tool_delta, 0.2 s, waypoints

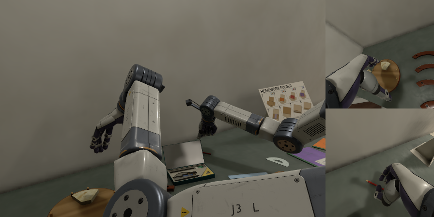R 163 453 1090, -32 95 6, 46 10 88, 5, tips 18 32 107, 18 62 108, 6 43 74, -10 40 66, -21 39 60. L -133 280 614, 0 100 0, 87 0 -49, 96, tips 15 12 123, 21 -106 124, 4 -106 125, -13 -107 122, -28 -104 102. Base. Camera 1296, -1 26 97, 100 4 0

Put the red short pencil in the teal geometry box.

R488518537498501506501t500500500i500500500m500500500r500500500l500500500 L500500500 B500500500
